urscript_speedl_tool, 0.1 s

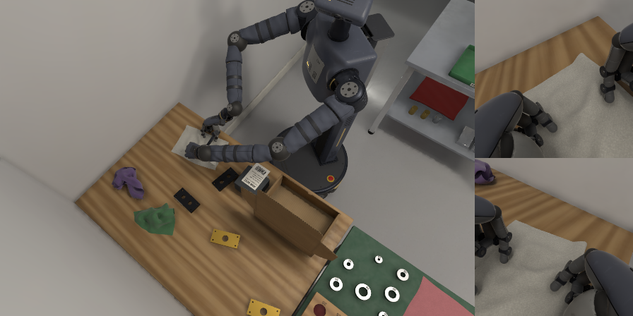R -207 1370 799, -18 90 -40, -93 -2 37, 30, tips 15 14 124, 15 74 126, 7 44 72, -9 40 64, -21 39 57. L -254 1370 713, 9 98 19, 87 2 -49, 29, tips 15 -15 124, 15 -76 126, 7 -43 73, -10 -40 62, -21 -39 57. Base. Camera 1386, -4 89 44, 100 5 0

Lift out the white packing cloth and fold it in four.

speedl(in_tool([0.011, 0.002, -0.025, 0.00, 0.00, 0.00]), a=5) # right
rq_move(131) # right
set_thumb([0.000, 0.000, 0.000]) # right
set_index([0.000, 0.000, 0.000]) # right
set_middle([-0.010, -0.009, 0.011]) # right
set_ring([0.000, 0.000, 0.000]) # right
set_little([0.000, 0.000, 0.000]) # right
speedl(in_tool([0.006, -0.005, -0.026, 0.03, 0.02, 0.01]), a=5) # left
rq_move(128) # left
set_thumb([0.002, 0.015, -0.005]) # left
set_index([0.000, 0.000, 0.000]) # left
set_middle([0.000, 0.000, 0.000]) # left
set_ring([0.000, 0.003, 0.016]) # left
set_little([-0.003, 0.001, 0.010]) # left
set_base([0.000, 0.000, 0.00])
